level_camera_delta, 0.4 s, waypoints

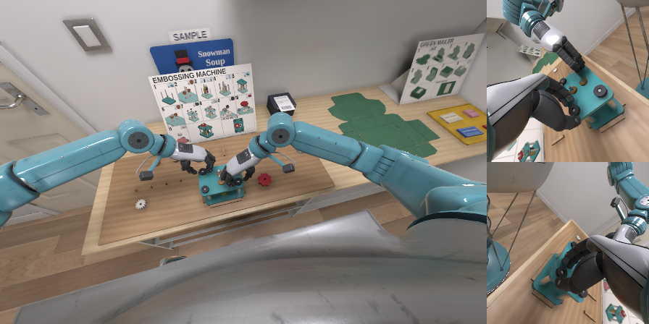R -15 483 236, -5 100 0, -96 -5 -27, 31, tips 16 24 124, 24 70 125, 6 70 125. L -143 483 274, 3 100 1, -96 4 -28, 32, tips 15 -23 125, 24 -70 126, 7 -70 126. Base. Camera 624, 0 85 53, 100 0 0

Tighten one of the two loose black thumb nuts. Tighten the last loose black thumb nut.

R500503500499411500501t500500500i500499500m501501501 L502504498501413499501t500500500i500500500m500500500 B500500500
